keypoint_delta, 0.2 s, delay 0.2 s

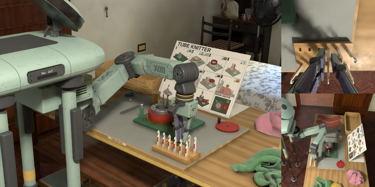R 161 686 1412, 0 100 0, 74 0 -68, 13. Base. Camera 763, 0 34 94, 100 -1 0

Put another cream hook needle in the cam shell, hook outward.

R500501500509499491490499509 B500500500
